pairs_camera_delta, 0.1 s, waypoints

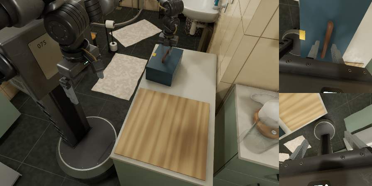R -158 -20 548, -1 64 77, -50 66 -56, 110. L 172 -259 1143, -1 64 77, 92 31 -25, 36. Camera 868, 0 -64 -77

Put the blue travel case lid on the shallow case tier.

R: position x=-1 y=+0 z=+0 rotation rx=+0.0 ry=-0.1 rz=-0.2 | L: position x=-12 y=-23 z=-41 rotation rx=-0.3 ry=+0.3 rz=+0.4 grip=+34
